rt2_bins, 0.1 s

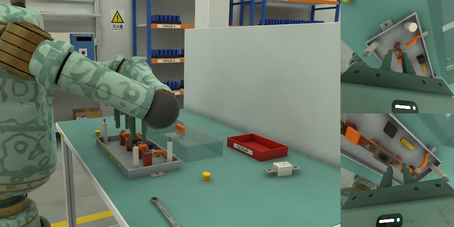R 406 -50 82, 0 0 -100, 75 -66 0, 26. L 406 105 81, 0 0 -100, 75 -66 0, 26. Base. Camera 23 -1006 392, 45 86 -22, 89 -46 0

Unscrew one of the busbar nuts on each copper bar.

0 128 128 128 128 128 82 195 128 128 128 128 128 82 195 128 128 128
